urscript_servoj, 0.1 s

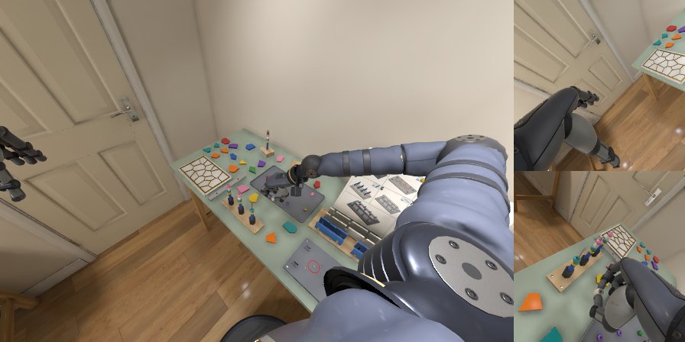R joints 93 82 -120 118 76 -29 8, 442 -308 127, -3 6 -100, 84 54 1, 3, tips 18 34 106, 19 58 108, 6 45 64, -10 42 57, -22 41 52. L joints 76 37 -35 106 55 -115 42, 549 216 439, 0 0 -100, -100 0 0, 96, tips 15 12 123, 21 -106 124, 4 -106 125, -13 -107 122, -28 -104 102. Torso joints 753. Base. Head -31 44. Camera 121 -43 669, 62 -37 -69, -51 -86 0
servoj([1.6236, 1.4292, -2.0872, 2.0580, 1.3276, -0.5012, 0.1339]) # right
rq_move(248) # right
set_thumb([0.018, 0.034, 0.106]) # right
set_index([0.019, 0.058, 0.108]) # right
set_middle([0.006, 0.045, 0.064]) # right
set_ring([-0.010, 0.042, 0.057]) # right
set_little([-0.022, 0.041, 0.052]) # right
servoj([1.3314, 0.6381, -0.6136, 1.8573, 0.9551, -2.0027, 0.7399]) # left
rq_move(0) # left
set_thumb([0.015, 0.012, 0.123]) # left
set_index([0.021, -0.106, 0.124]) # left
set_middle([0.004, -0.106, 0.125]) # left
set_ring([-0.013, -0.107, 0.122]) # left
set_little([-0.028, -0.104, 0.102]) # left
set_torso([0.753])
set_base([0.000, 0.000, 0.0000])
set_head([-0.5377, 0.7593])

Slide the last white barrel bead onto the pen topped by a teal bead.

servoj([1.6904, 1.4148, -2.0220, 2.1131, 1.4413, -0.6233, -0.0077]) # right
rq_move(255) # right
set_thumb([0.018, 0.035, 0.105]) # right
set_index([0.019, 0.054, 0.106]) # right
set_ring([-0.010, 0.041, 0.058]) # right
set_little([-0.021, 0.041, 0.052]) # right
set_base([0.000, 0.000, 0.0004])
set_head([-0.5352, 0.7604])
